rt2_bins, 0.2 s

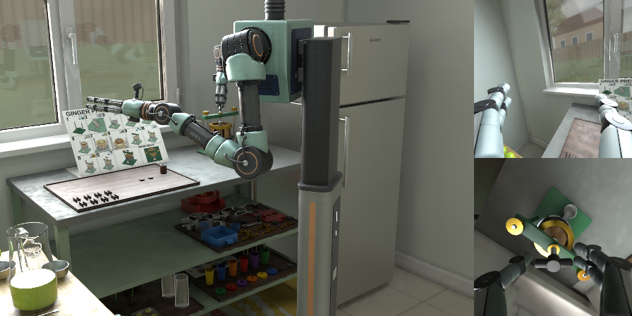R 527 -634 245, 3 -1 -100, -19 98 -1, 64, tips 0 -41 145, 12 41 147, -12 40 146. L 548 250 373, 100 -2 8, -1 -98 -18, 126, tips 0 75 145, 12 -74 147, -12 -74 147. Base. Camera -517 1692 650, 37 -89 -26, -92 -38 -1

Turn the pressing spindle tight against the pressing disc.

0 115 143 128 128 131 128 128 128 128 128 128 128 128 128 128 128 128 128 128 128 128 128 0 128 128 128 128 128 128 128 128 128 128 128 128
